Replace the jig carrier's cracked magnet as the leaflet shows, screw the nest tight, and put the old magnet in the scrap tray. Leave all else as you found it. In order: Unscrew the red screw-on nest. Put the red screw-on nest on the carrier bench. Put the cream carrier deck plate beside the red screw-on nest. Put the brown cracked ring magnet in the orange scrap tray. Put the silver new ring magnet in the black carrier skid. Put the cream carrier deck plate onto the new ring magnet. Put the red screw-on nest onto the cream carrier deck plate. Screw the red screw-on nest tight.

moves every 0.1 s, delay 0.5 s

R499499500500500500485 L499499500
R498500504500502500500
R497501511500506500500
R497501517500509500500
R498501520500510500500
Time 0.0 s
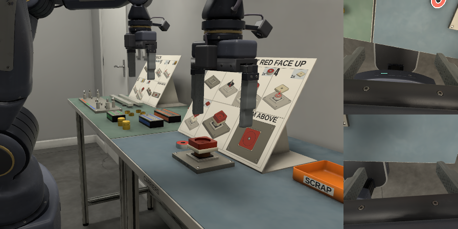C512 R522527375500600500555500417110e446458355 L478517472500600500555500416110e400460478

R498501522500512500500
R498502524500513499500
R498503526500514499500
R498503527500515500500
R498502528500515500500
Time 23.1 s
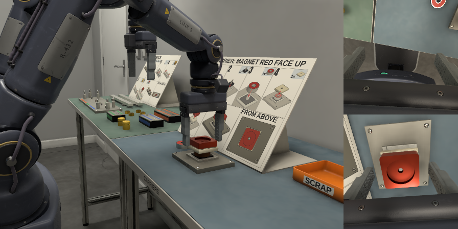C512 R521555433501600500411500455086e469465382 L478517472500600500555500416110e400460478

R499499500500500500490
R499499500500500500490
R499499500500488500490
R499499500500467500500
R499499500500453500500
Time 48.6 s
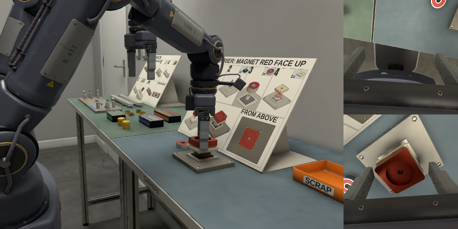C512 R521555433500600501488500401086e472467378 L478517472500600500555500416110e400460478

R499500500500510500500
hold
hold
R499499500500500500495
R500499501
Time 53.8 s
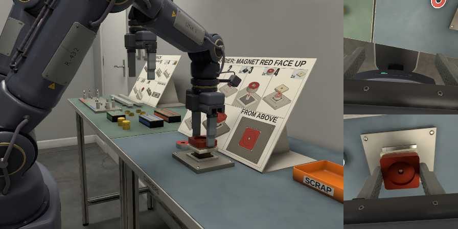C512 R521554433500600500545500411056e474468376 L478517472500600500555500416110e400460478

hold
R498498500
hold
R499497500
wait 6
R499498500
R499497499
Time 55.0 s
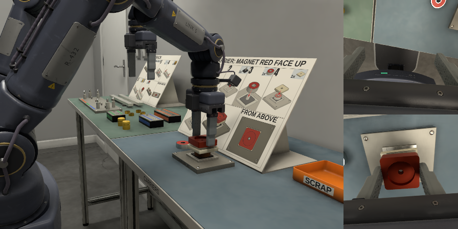C512 R521554433500600500545500411056e474468376 L478516472500600500555500416110e400460478

R499496499
R499496500
R499496500
R499496500
R498496500
R498495501
R498495500
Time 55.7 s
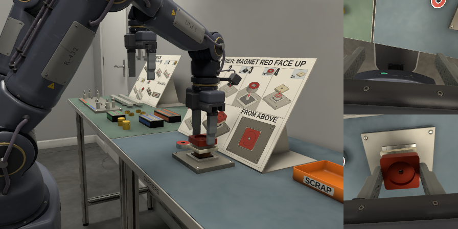C512 R521553432500600500545500411056e473468376 L478517472500600500555500416110e400460478

R499496500
R499496500
R498496500
R498496500
R498497500
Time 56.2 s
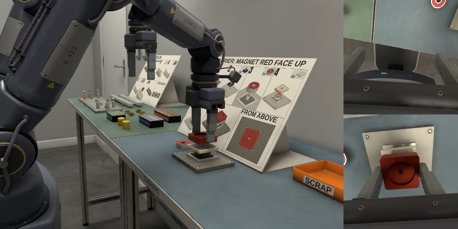C512 R521551432500600500545500411056e473467376 L478517472500600500555500416110e400460478

R499497501
hold
hold
hold
R499499496
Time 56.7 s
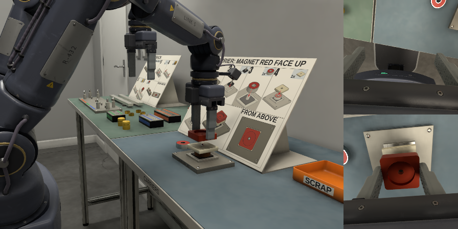C512 R521550432500600500545500411056e472467375 L478517472500600500555500416110e400460478

R499499493
R500499489
R501499485
R502499480
R502499478
R502498475
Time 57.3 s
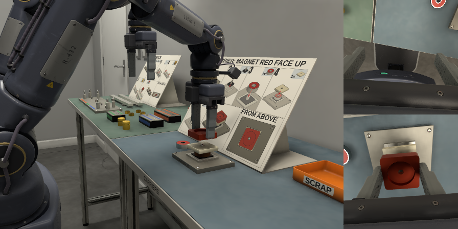C512 R521549432500600500545500411056e472467375 L478517472500600500555500416110e400460478

R502498473
R502498472
R502498472
R502499471
R502499470
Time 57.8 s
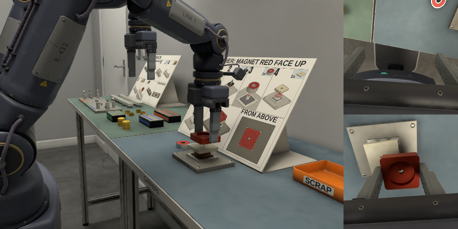C512 R522549423500600500545500411056e469466370 L478517472500600500555500416110e400460478

R502501469
R501503470
R502510474
R502516480
R501519489
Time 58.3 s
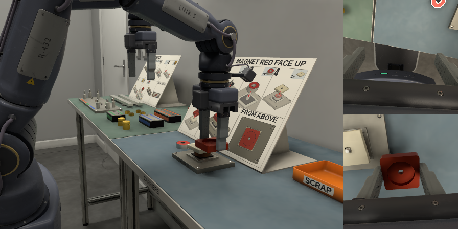C512 R524549408500600500545500411056e464464364 L478517472500600500555500416110e400460478

R500519496
R499517500e509506498
R499514501
R499510500
R498508500
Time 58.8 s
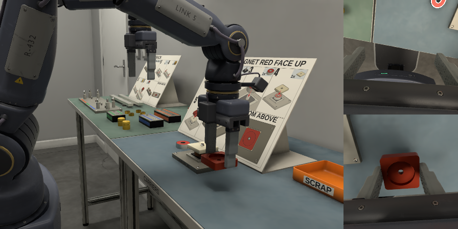C512 R526554393500600500545500411056e462463360 L478517472500600500555500416110e400460478

R498504500
hold
hold
hold
R498500501
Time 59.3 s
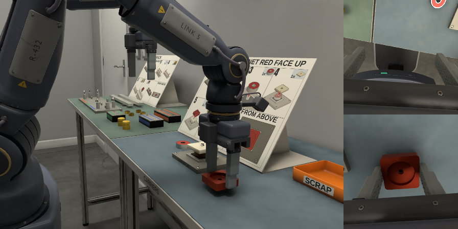C512 R526563392500600500545500411056e466466359 L478517472500600500555500416110e400460478

hold
R498501501
R498501501
R498501501
R499500500
R499500500
R499501500
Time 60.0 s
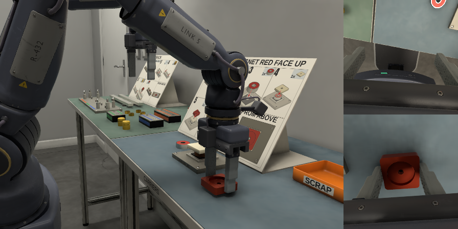C512 R526565392500600500545500411056e466466360 L478517472500600500555500416110e400460478

R499501500
R499501500
R498502500
R499499500
hold
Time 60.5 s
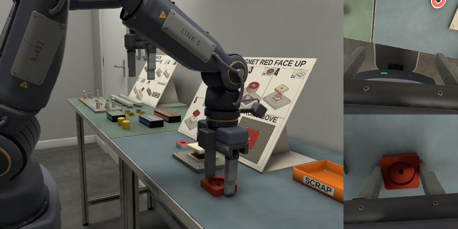C512 R525566392500600500545500411056e467466360 L478517472500600500555500416110e400460478

hold
hold
hold
hold
R499499500500500500524
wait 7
R499494500
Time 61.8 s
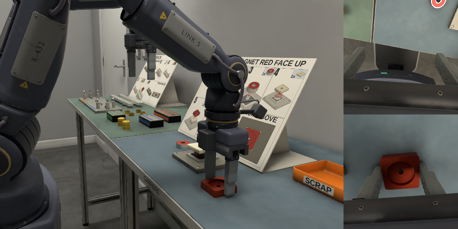C512 R526566392500600500545500411060e467466360 L478517472500600500555500416110e400460478

R499487500
R498481500
R498476501
R498471504500499500500
R498469508
R496474520
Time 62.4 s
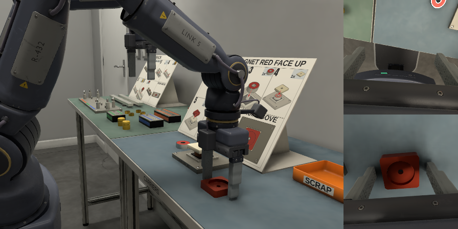C512 R526565392500600500545500411080e467466360 L478517472500600500555500416110e400460478

R495482531
R495491539500499500500
R495497541
R494500540500499500500
R494500540
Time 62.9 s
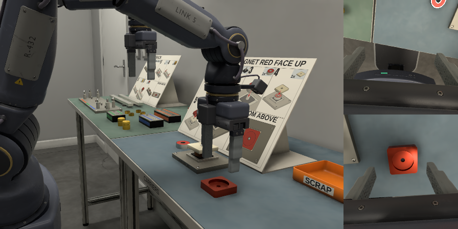C512 R525552394500600500546500411080e461463359 L478517472500600500555500416110e400460478

R495500538500499500500
R495501536
R495504529
R495507523
R498509513
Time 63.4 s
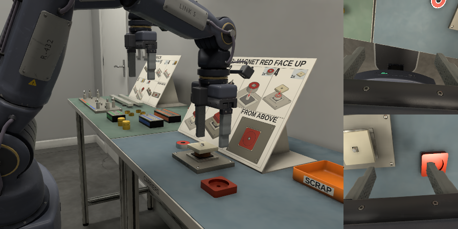C512 R523547414500600500547500412080e466464365 L478517472500600500555500416110e400460478

R499509504
R499506499
R499502499500499500500
hold
hold
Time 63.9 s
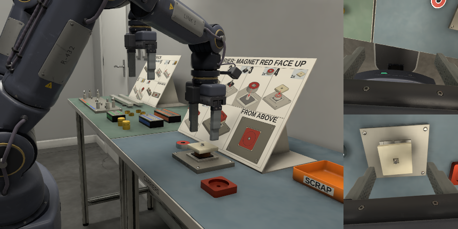C512 R521550431500600500548500412080e472467375 L478517472500600500555500416110e400460478

R499501500
R499504500
R499506501
R499506501
R498507500
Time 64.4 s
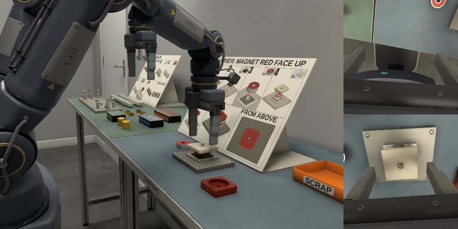C512 R521553432500600500549500413080e473468375 L478517472500600500555500416110e400460478

R498508499
R499506499
R499504500
R499502500500501500500
hold
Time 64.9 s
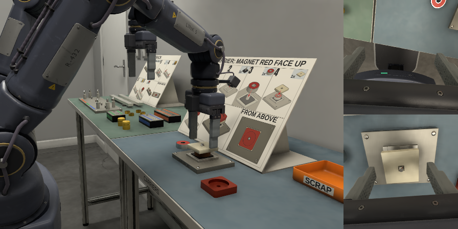C512 R521555433500600500549500413080e474469376 L478517472500600500555500416110e400460478

hold
R499499500500500499495
hold
R499499500500500500495
hold
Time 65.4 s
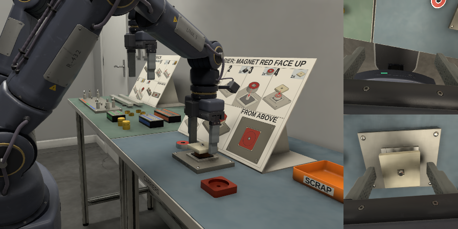C512 R521558432500600500548500412080e475469376 L478517472500600500555500416110e400460478

R499500500500500500495
hold
R498499500500500500495
hold
hold
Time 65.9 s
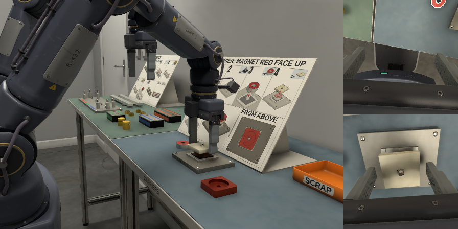C512 R521558432500600500548500412075e475469376 L478517472500600500555500416110e400460478

R499499500500500500495
hold
R499499500500500500495
hold
R499500500500500500495
hold
R499499500500500499495
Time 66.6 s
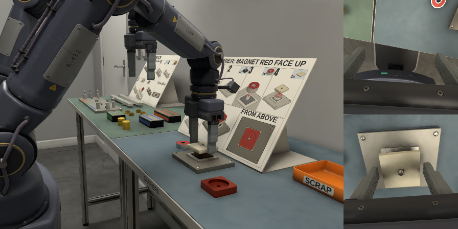C512 R520558432500600500548500412070e475469376 L478517472500600500555500416110e400460478

hold
hold
R499499500500500500495
hold
R499499500500500500495
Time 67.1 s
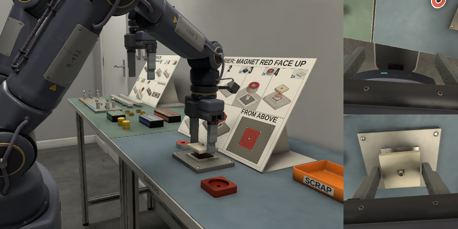C512 R520558432500600500548500412065e475469376 L478517472500600500555500416110e400460478

hold
R499499500500500500495
hold
R499500500500500500495
R499500500500500500504
hold
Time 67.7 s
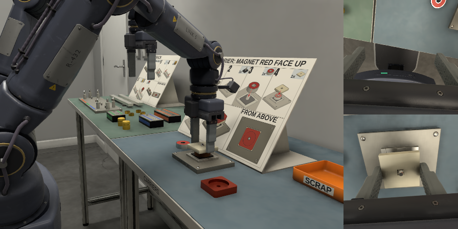C512 R520558432500600500548500412057e475469376 L478517472500600500555500416110e400460478

hold
R499499500
R499498500
R499497500
R499496500
R499496500
R499496500
R499495500
R499495500
R499495500
R498495501
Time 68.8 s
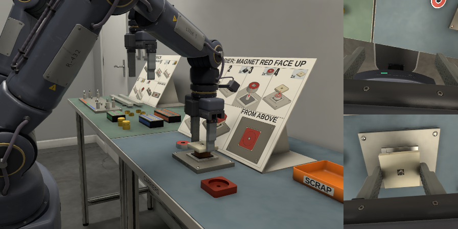C512 R521557432500600500548500412057e475469376 L478517472500600500555500416110e400460478

R498494501
R498494500
R498495499
R499495500
R499495500
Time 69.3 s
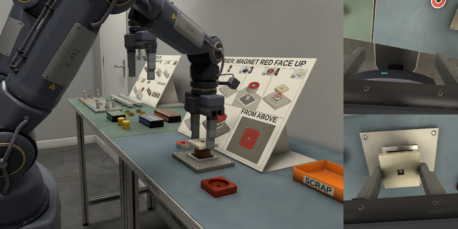C512 R520556433500600500548500412057e474469376 L478517472500600500555500416110e400460478

R499496500
R499497500
R499497500
hold
hold
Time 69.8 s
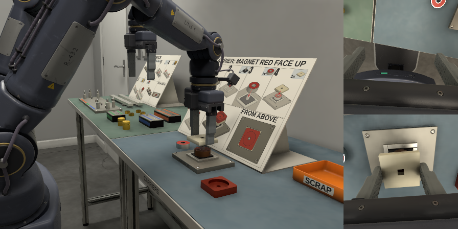C512 R520553433500600500548500412057e473468376 L478517472500600500555500416110e400460478

R499499500
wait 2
R500499497
R502498495
R506498491
R508498488
R510498485
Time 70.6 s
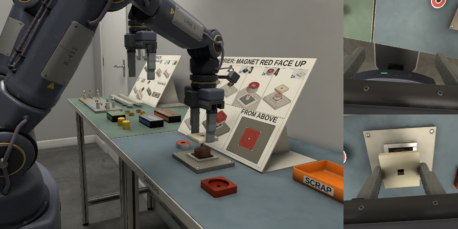C512 R520552433500600500548500412057e473468376 L478517472500600500555500416110e400460478

R511498483
R512498480
R512499478
R513499477e503503490
R515498476
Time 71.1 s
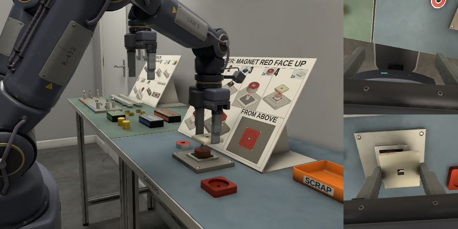C512 R524551428500600500548500412057e473468374 L478517472500600500555500416110e400460478

R515498477
R515499477
R514501477
R513502478
R512507481
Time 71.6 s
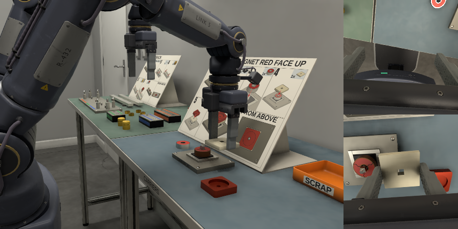C512 R531551417500600500548500412057e473468370 L478516472500600500555500416110e400460478

R510512485
R506516491
R503518496
R500517499
R499515499
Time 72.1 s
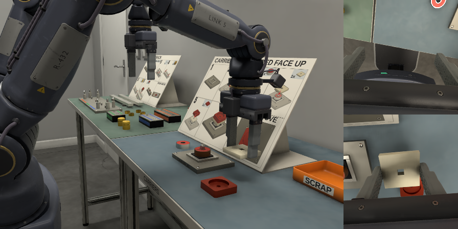C512 R540552404500600500548500412057e475470366 L478517472500600500555500416110e400460478

R499511499
R499508500
R499503500
R498500500
hold
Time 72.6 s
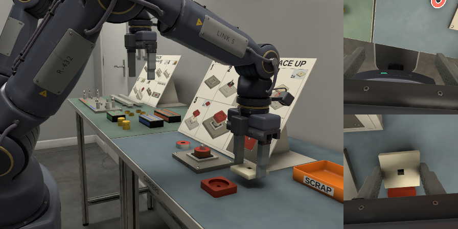C512 R543562401500600500548500412057e479473366 L478517472500600500555500416110e400460478

hold
hold
R499500501
R500501501
R500501500
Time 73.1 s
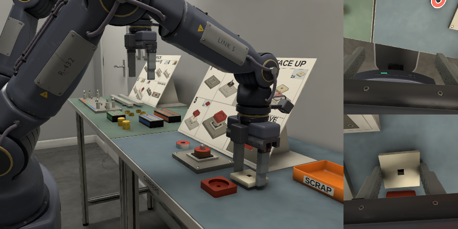C512 R543565400500600500548500412057e480474366 L478517472500600500555500416110e400460478

R500501500
R499501500
R499502500
R499502500
R499502500
R499499500
hold
